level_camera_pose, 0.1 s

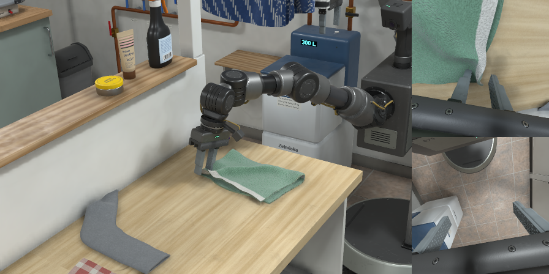R 424 673 2234, 0 100 0, -57 0 -82, 110. L -43 854 1525, -22 97 -10, -70 -23 -68, 32. Camera 879, -2 44 90, 100 4 0
R606668809500600500443500418110 L489714631478597490430477432032

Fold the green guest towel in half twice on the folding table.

L489713631477597490430477432032
